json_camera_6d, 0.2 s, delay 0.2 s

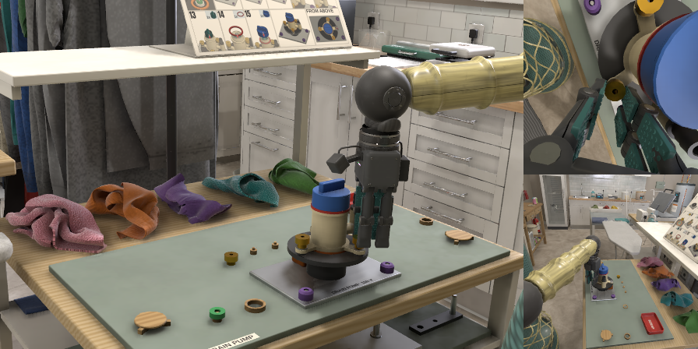R 179 96 1147, -3 95 30, -7 -30 95, 24. Camera 533, 3 -95 -30
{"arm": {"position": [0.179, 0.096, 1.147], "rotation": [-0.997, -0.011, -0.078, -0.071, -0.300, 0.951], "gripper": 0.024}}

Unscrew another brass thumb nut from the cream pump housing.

{"arm": {"position": [0.180, 0.097, 1.145], "rotation": [-0.995, -0.061, 0.079, 0.094, -0.293, 0.951], "gripper": 0.039}}
